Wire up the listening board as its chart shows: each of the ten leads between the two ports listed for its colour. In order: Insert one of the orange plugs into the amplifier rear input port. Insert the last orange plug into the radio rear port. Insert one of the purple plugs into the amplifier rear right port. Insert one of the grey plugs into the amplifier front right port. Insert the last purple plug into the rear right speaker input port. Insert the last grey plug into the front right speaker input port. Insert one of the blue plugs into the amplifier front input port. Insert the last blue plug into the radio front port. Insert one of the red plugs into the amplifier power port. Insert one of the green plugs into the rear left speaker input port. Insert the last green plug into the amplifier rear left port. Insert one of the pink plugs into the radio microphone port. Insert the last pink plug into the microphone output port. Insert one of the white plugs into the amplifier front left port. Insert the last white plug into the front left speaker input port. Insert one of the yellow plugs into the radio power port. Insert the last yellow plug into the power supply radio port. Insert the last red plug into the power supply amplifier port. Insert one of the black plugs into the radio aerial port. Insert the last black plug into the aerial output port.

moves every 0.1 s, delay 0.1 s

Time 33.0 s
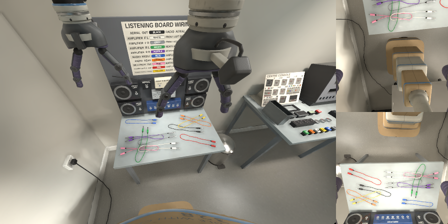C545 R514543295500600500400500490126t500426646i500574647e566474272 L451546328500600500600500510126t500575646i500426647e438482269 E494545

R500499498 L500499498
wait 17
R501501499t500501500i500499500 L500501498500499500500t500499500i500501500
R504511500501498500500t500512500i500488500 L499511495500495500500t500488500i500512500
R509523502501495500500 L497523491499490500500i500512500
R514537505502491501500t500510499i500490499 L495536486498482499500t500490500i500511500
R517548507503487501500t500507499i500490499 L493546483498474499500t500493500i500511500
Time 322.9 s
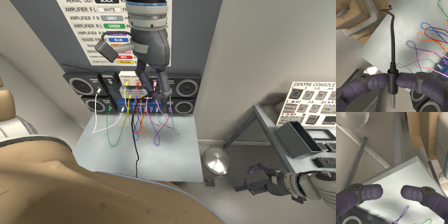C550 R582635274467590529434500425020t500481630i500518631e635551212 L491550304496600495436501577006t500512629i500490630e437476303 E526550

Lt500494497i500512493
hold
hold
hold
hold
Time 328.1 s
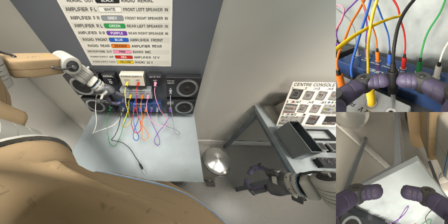C550 R582635274467590529434500425020t500481630i500518631e635551212 L434622367547588508412548498006t500513629i500490630e385536312 E526550

hold
L502497498
hold
hold
hold
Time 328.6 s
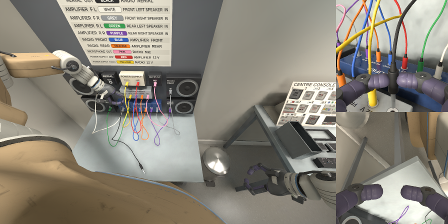C550 R582635274467590529434500425020t500481630i500518631e635551212 L434622367547588509412548498006t500513630i500490630e385536312 E526550

hold
L501498499500500505500
L502498498500501510500
L502498498500501515500
L502498499500500518500
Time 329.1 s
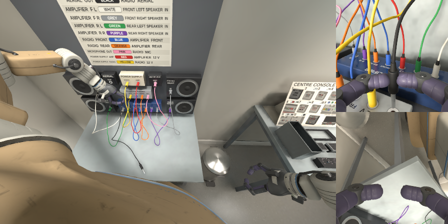C550 R582635274467590529434500425020t500481630i500518631e635551212 L434622367541591508409541498006t500513630i500490630e386535314 E526550

L502498499500500515500t500491495i500514491
L502498499500500510500t500492496i500513492
L500498499500500505500t500493496i500512492
hold
hold
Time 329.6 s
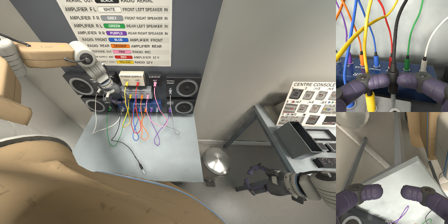C550 R582635273467590529434500425020t500481630i500518631e635551212 L434622367520598508402520498006t500513630i500490630e392532319 E526550

hold
L500499503498501500500
L500499507
L500499509
L500498509
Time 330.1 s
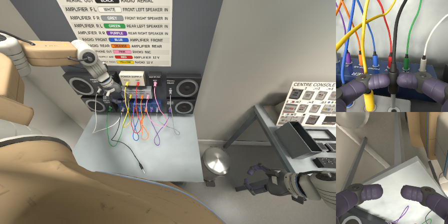C550 R582635274467590529434500425020t500481630i500518631e635551212 L434622369520598506402520499006t500513630i500490630e395531321 E526550

L500498510
L500498511
L500498511
L501497511t500492496i500513492
L501498507t500490494i500515490
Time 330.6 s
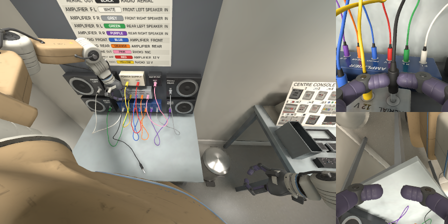C550 R582635274467590529434500425020t500481630i500518631e635551212 L434622375520598506402520499007t500513630i500490630e400531324 E526550

Lt500489493i500517488
Lt500487492i500519486
Lt500486491i500521484
L500498503500500500500t500489493i500518488
L500498501t500496498i500507496
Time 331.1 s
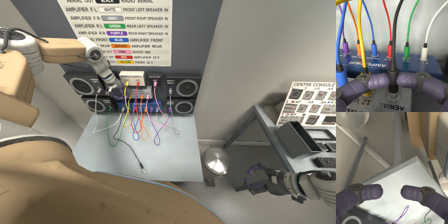C550 R582635274467590529434500425020t500481630i500518631e635551213 L434622377520598506402520499006t500513629i500490630e401532326 E526550

L500499498t500501500i500499500
L499501488t500504500i500497500
L498502480i500497500
L499502483
L500499494t500499500
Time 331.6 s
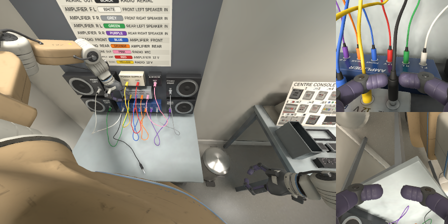C551 R582635273467590529434500425020t500481630i500518631e635551212 L433623372520598506402520499012t500516630i500488630e397532322 E526550

Li500498500
hold
hold
Lt500495500i500505500
Li500505500
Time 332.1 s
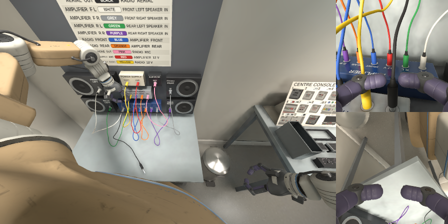C550 R582635273467590529434500425020t500481630i500518631e635551212 L434623371520598506402520499013t500515630i500486630e397532322 E526550

hold
Lt500497500i500505500
Lt500502500i500505500
Lt500496497i500508495
Lt500488493i500517488
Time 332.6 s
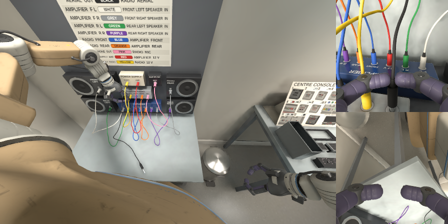C550 R582635273467590529434500425020t500481630i500518631e635551212 L434623371520598506402520499004t500512630i500492631e397532322 E526550

Lt500483489i500523482
Lt500485490
L500498503
L500498506t500486491
L501497509
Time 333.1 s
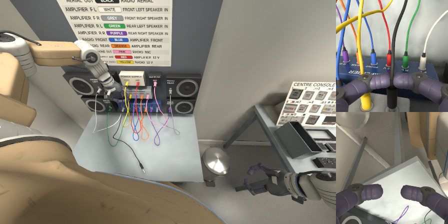C550 R582635274467590529434500425020t500481630i500518631e635551212 L433624371520598505402520499000t500509628i500493629e397532323 E526550

L501497512
L501498514
L500498514
hold
hold
